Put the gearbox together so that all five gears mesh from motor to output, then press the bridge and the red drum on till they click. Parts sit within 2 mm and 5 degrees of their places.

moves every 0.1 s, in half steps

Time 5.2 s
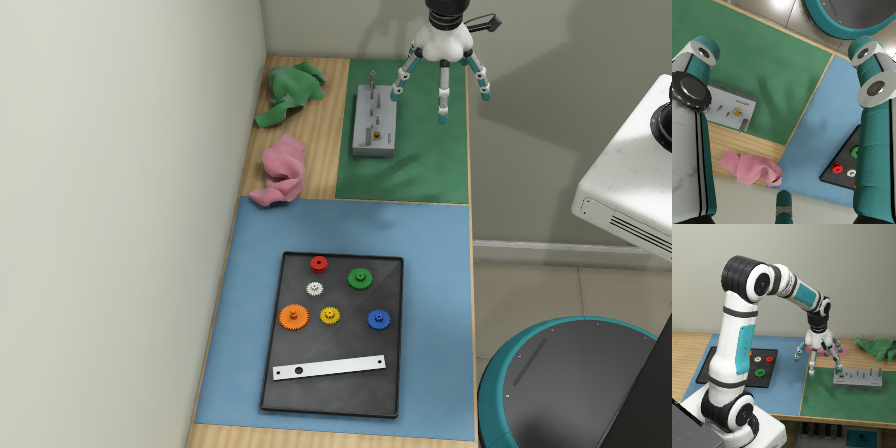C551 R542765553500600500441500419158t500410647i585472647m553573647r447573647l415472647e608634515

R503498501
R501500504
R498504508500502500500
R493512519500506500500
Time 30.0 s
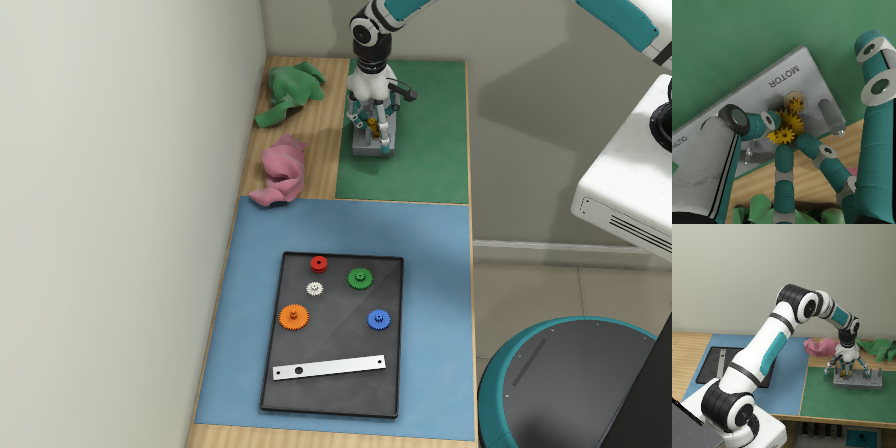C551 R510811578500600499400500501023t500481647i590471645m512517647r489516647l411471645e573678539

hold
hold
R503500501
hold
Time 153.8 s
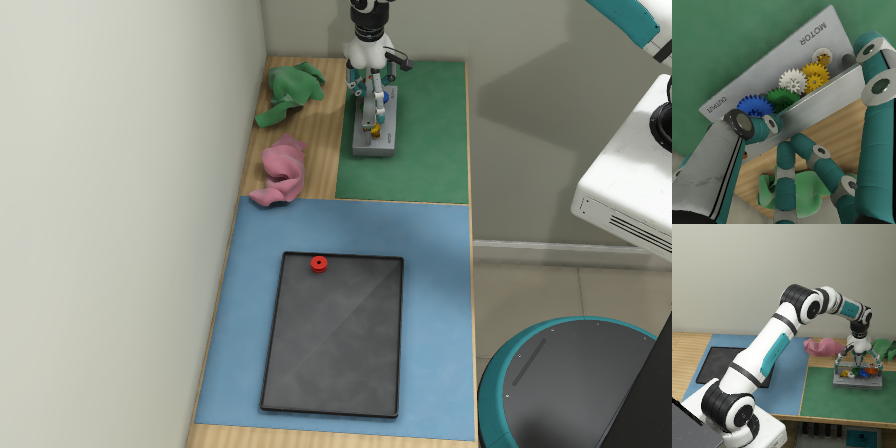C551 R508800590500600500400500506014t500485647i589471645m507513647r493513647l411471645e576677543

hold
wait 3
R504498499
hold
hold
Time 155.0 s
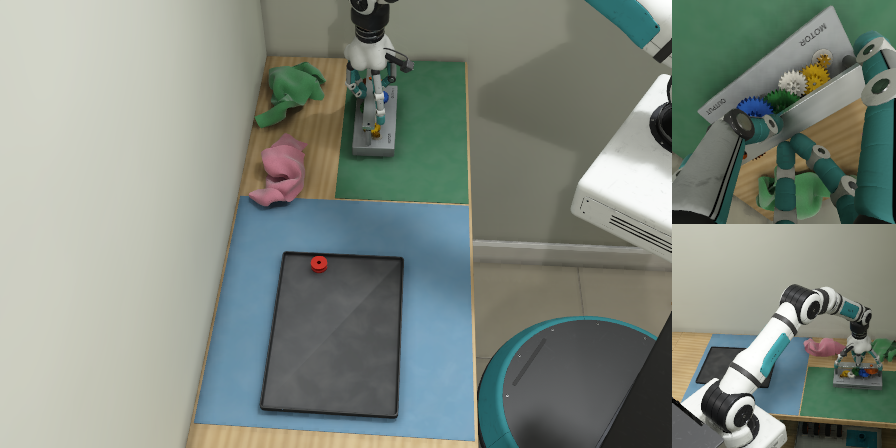C551 R509801590500600500400500506014t500485647i589471645m507513647r493513647l411471645e576677543

R502500499
hold
R503500501
hold
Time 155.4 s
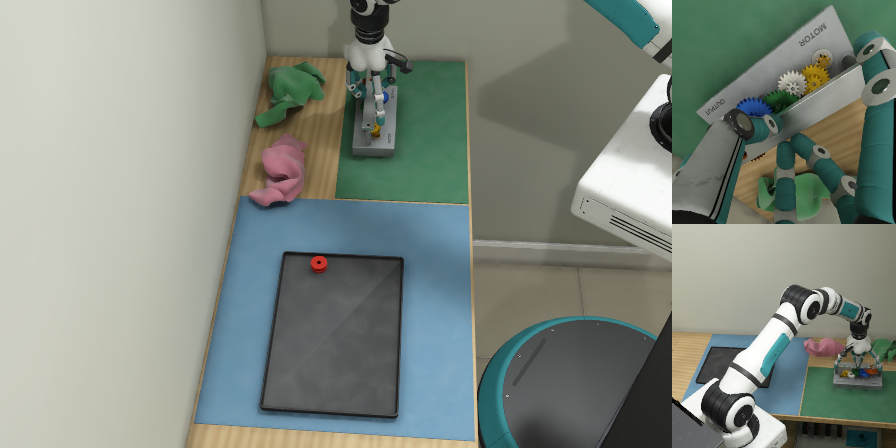C551 R509802590500600500400500506014t500485647i589471645m507513647r493513647l411471645e576677543

hold
R503498501
R503500501
hold
R502500499
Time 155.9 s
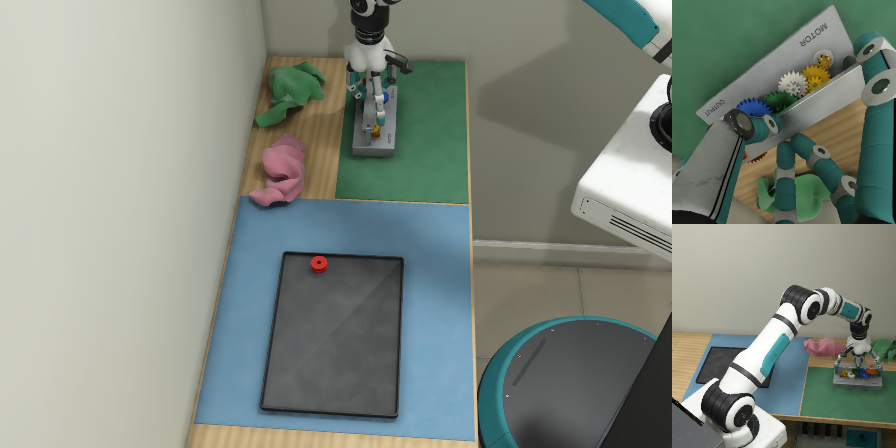C551 R509802590500600500400500506014t500485647i589471645m507513647r493513647l411471645e575678543

hold
hold
R503500501498500501500
hold
R503500501
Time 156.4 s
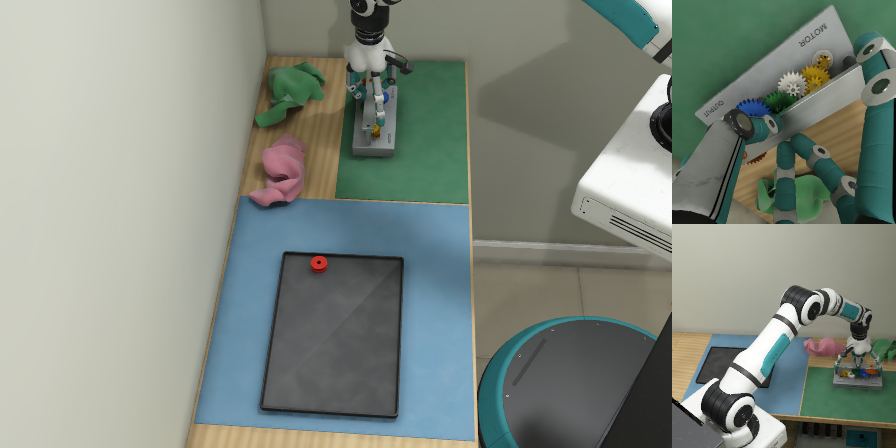C551 R509802590500600499400500506014t500485647i589471645m507513647r493513647l411471645e575678543

R502502499
hold
R502502499
hold
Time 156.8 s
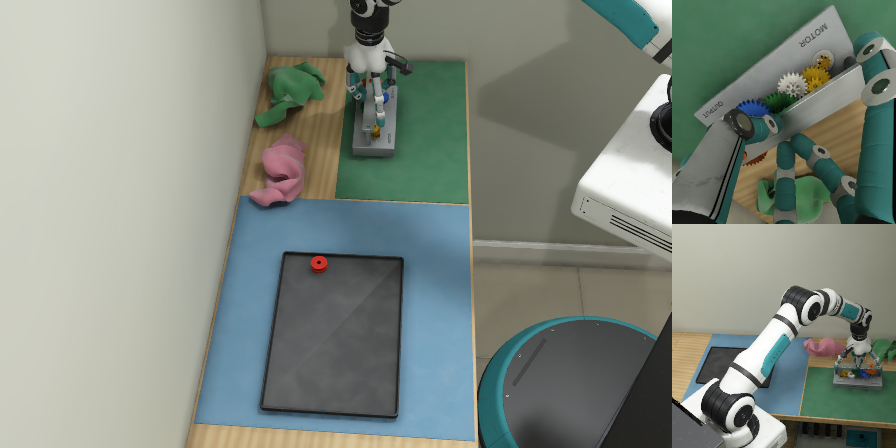C551 R509803590500600499400500506014t500485647i589471645m507513647r493513647l411471645e575678543

R502498499
hold
hold
hold
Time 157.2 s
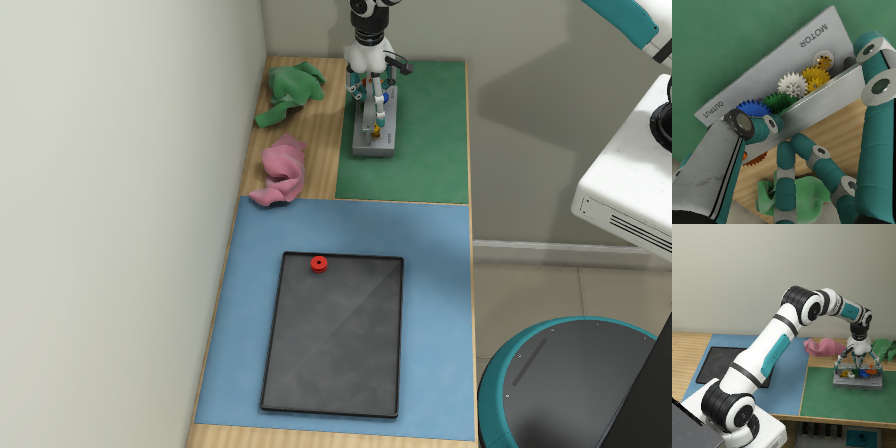C551 R509803590500600500400500506014t500485647i589471645m507513647r493513647l411471645e575678543

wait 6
R502500499
hold
hold
R502502499
hold
hold
R502504499
hold
hold
R503506501
hold
R502508499
hold
hold
hold
R502510499
hold
R502512499
hold
